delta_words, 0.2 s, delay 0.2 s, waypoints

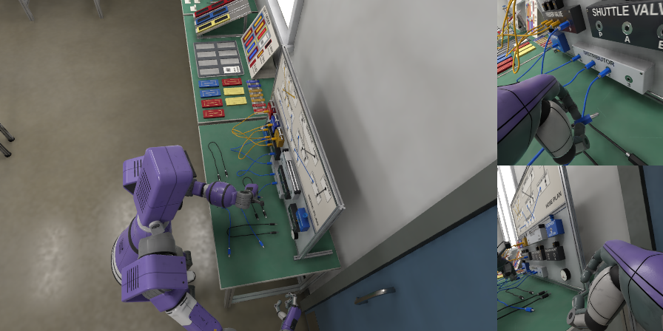R 268 1456 237, -26 50 82, 72 -47 51, 12, tips 18 28 106, 18 66 108, 6 43 74, -10 40 66. L 167 1507 725, 27 96 -1, -12 2 -99, 0, tips 18 -38 106, 18 -60 107, 6 -45 63, -10 -43 56. Base. Camera 1576, 7 85 52, 100 -8 0

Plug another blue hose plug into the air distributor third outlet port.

R right 0 open 1t500500500m500500499r500500499 L right 52 down 15 away 22 tipnear 1 ccw 15 open 1t501490494i502509495m500500500r500501501 B500501500
